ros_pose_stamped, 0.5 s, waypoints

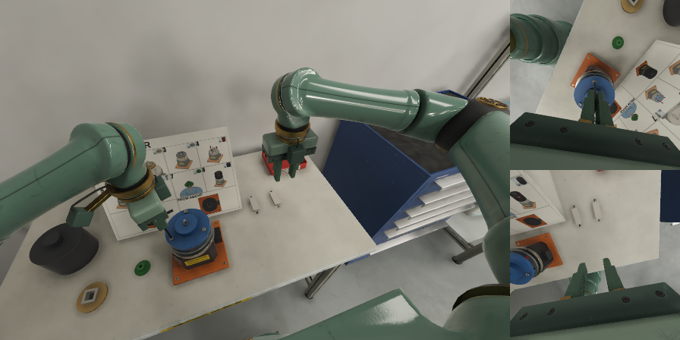R 422 -202 260, 0 0 -100, -2 -100 0, 30. L 393 105 236, 0 -1 -100, 95 32 0, 4. Base. Camera 119 -25 630, 66 -21 -72, -31 -95 0
right_pose: {position: {x: 0.4221, y: -0.2018, z: 0.2605}, orientation: {x: 1.000, y: -0.009, z: 0.001, w: 0.001}}
right_gripper: {position: 0.0305}
left_pose: {position: {x: 0.3927, y: 0.1045, z: 0.2361}, orientation: {x: 0.583, y: 0.812, z: -0.003, w: 0.004}}
left_gripper: {position: 0.0044}
base: {forward: 0.0000, left: 0.0000, turn_left: 0.000}

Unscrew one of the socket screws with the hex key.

right_pose: {position: {x: 0.4228, y: -0.2009, z: 0.2601}, orientation: {x: 1.000, y: -0.014, z: -0.003, w: 0.000}}
left_pose: {position: {x: 0.3927, y: 0.1040, z: 0.2298}, orientation: {x: 0.421, y: 0.907, z: -0.001, w: 0.004}}
left_gripper: {position: 0.0000}
base: {forward: 0.0001, left: -0.0002, turn_left: 0.000}
